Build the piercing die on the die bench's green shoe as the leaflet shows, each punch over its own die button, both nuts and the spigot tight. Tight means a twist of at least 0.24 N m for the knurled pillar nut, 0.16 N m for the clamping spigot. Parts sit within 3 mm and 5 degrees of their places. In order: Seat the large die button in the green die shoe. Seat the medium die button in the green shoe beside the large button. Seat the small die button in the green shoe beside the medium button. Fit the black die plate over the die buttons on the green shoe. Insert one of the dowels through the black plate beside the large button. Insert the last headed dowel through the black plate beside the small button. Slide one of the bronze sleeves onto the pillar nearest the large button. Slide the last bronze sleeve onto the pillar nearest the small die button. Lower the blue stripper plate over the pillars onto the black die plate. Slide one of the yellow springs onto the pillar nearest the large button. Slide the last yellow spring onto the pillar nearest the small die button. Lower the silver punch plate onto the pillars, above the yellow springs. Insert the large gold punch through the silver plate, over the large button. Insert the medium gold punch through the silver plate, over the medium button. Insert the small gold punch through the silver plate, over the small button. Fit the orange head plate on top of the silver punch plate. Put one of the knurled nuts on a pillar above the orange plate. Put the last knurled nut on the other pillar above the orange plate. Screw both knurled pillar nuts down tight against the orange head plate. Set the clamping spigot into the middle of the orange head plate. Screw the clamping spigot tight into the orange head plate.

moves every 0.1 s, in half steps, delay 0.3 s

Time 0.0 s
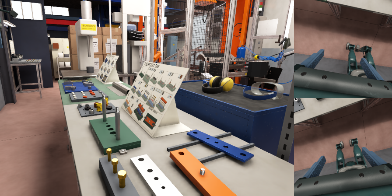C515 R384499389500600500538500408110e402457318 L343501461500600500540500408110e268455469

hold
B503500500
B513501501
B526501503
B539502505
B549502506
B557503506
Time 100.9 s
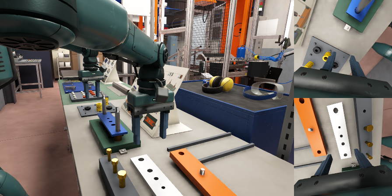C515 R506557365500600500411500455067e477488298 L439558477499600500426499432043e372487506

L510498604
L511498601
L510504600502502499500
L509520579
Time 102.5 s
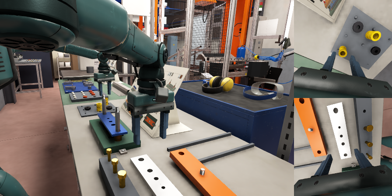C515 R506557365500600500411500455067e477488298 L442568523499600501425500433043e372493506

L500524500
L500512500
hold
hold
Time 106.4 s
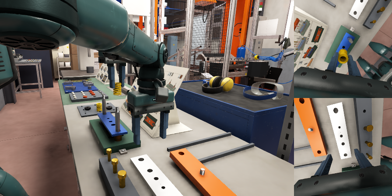C515 R506557365500600500411500455067e477488298 L479532413500600501426500433028e422473460

L500522500
hold
hold
hold
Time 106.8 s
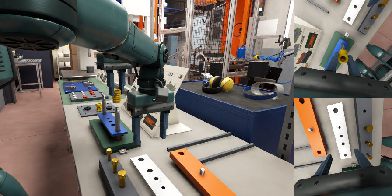C515 R506557365500600500411500455067e477488298 L480537404500600501426500433028e425476454

hold
hold
hold
L501500502
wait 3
L500504500
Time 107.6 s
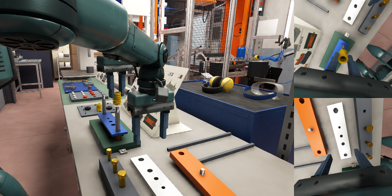C515 R506557365500600500411500455067e477488298 L480539404500600501426500433028e425477454

L500512500
L500522500
L500526500
L500526500
L499526498
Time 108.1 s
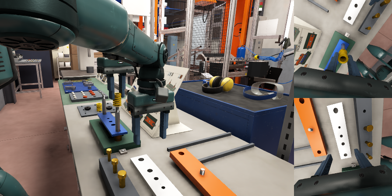C515 R506557365500600500411500455067e477488298 L480540404500600501426500433028e425477454

L500526500
L500530500
L500540500
L500556500
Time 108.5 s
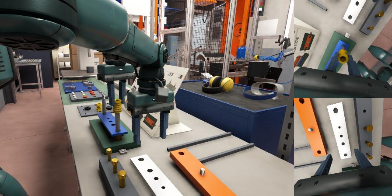C515 R506557365500600500411500455067e477488298 L480546404500600501426500433028e426480455

L500560500
L502552499
L502536499
L500522500
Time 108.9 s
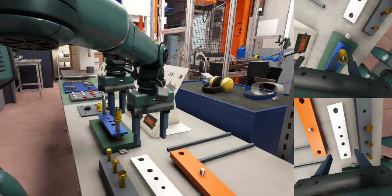C515 R506557365500600500411500455067e477488298 L480556404500600501425500433028e427485455

L498512501
hold
hold
L500500500500500500512
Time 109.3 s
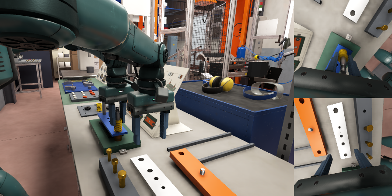C515 R506557365500600500411500455067e477488298 L480563404500600501425501433028e428490454

hold
hold
hold
L500498500
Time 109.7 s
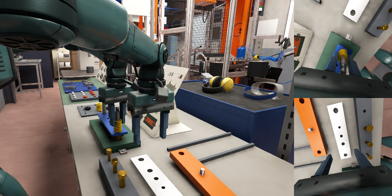C515 R506557365500600500411500455067e477488298 L480563404500600501425501433034e428490455

L500484500
L500462500500500500503
L496432509
L490412522e481450523
L479420553e470448547
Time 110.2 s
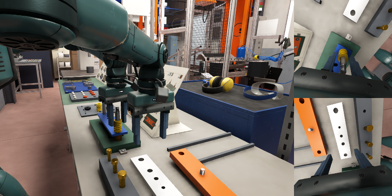C515 R506557365500600500411500455067e477488298 L480562404500600501425501433040e428490455

L467444579e457460571
L458472599e449480588
L454490604e441492591
L454498608e438498586
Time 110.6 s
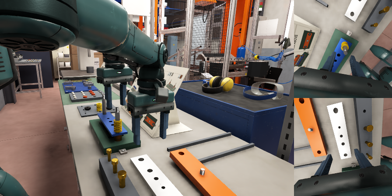C515 R506557365499600500411500455067e477488298 L478546409500600501426501433043e424481460

L454498608e434500579
L455498606e429500572
L454498608e427500564
L454498608
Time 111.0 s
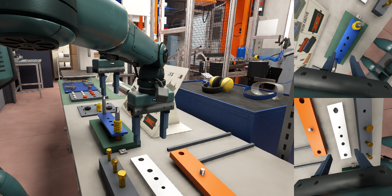C515 R506557365499600500411500455067e477488298 L469543431500600500426501433043e412478479

L455498606
L456498607
L454498608e422512541
L455504606e422510534
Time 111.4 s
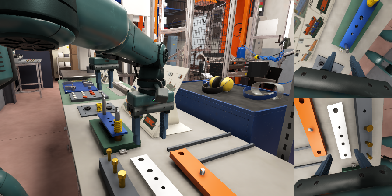C515 R506557365499600500411500455067e477488298 L459542453500600500426500433043e396478493

L455514603e428514528
L460538595
L464564583
L475588558
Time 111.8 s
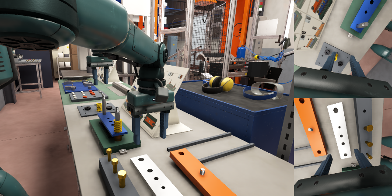C515 R506557365500600500411500455067e477488298 L449542476500600500426500433043e379481502

L485594533
L494578513e504524502
L499554506
L501526502
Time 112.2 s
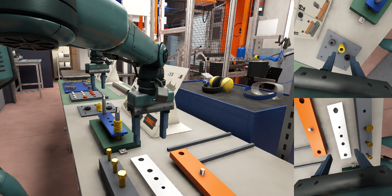C515 R506557365500600500411500455067e477488298 L441554493499600500426500433043e369488506

L500510500
hold
hold
hold
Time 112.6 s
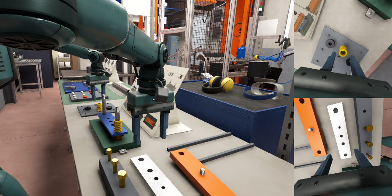C515 R506557365500600500411500455067e477488298 L440567495499600501425500433043e369492507

L500508500
L500518500
L500530500
L500536500
L497534499
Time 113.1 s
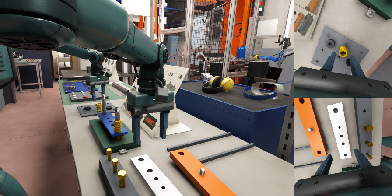C515 R506557365500600500411500455067e477488298 L440567495499600501425500433043e369492507

L498524501
L500512500
hold
hold
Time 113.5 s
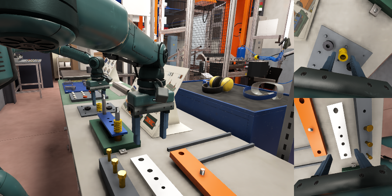C515 R506557365500600500411500455067e477488298 L440574495499600501425500433043e370495507

L500500500500500500472
hold
hold
hold
hold
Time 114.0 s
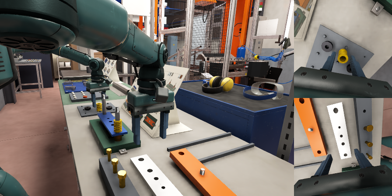C515 R506557365500600500411500455067e477488298 L440576495499600501425500433043e371496507

hold
L500498500
L500486500
L501470497
L507448484
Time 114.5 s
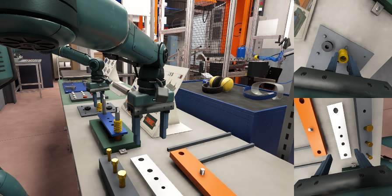C515 R506557365500600500411500455067e477488298 L440576495499600501425500433028e371496507

L511434468e507468496
L521430447
L527436429
L530436420
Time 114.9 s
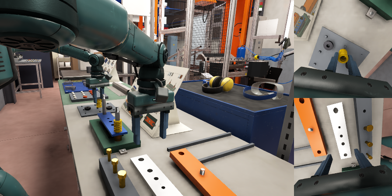C515 R506557365500600500411500455067e477488298 L441568493499600501426500433028e370494507

L529438421
L529438421e548462475
L529438421
L529438421
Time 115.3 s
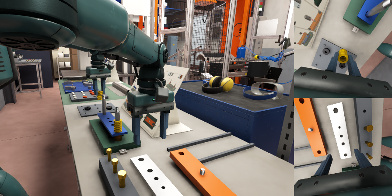C515 R506557365500600500411500455067e477488298 L447554478499600501426500433028e377487504

L529440421
L530442423
L527450429
L520478445e538478467
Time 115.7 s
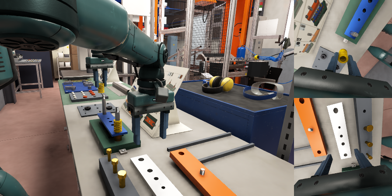C515 R506557365500600500411500455067e477488298 L453541462499600501426500433028e387480499

L513508464
L507528481
L503532493
L500520500
